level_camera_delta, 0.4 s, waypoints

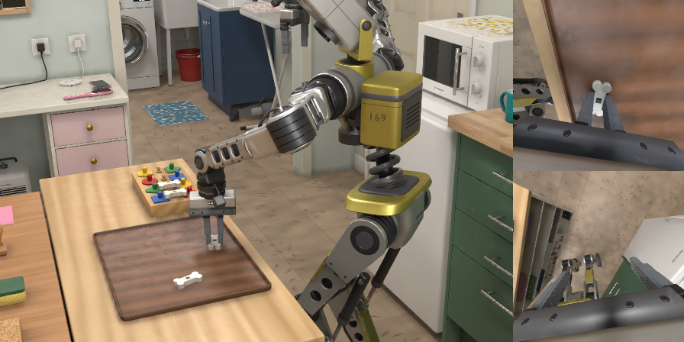R 111 454 2270, 0 100 0, 54 0 84, 110. L -126 781 1565, 0 100 0, -100 0 -4, 17. Base. Camera 800, -1 36 93, 100 3 0

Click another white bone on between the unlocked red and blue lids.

L500488500500500500483
